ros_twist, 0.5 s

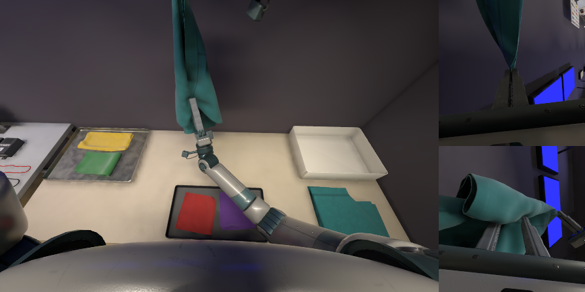R 609 121 441, 65 25 72, -67 -25 70, 42. L 632 96 792, 63 75 -21, -76 65 0, 3. Base. Camera 127 2 848, 57 2 -82, 3 -100 0

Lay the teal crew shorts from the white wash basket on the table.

right_twist: {linear: {x: 0.006, y: 0.002, z: 0.004}, angular: {x: 0.00, y: 0.00, z: 0.00}}
right_gripper: {position: 0.041}
left_twist: {linear: {x: 0.000, y: 0.000, z: 0.000}, angular: {x: 0.00, y: 0.00, z: 0.00}}
left_gripper: {position: 0.002}
cmd_vel: {linear: {x: 0.000, y: 0.000}, angular: {z: 0.000}}
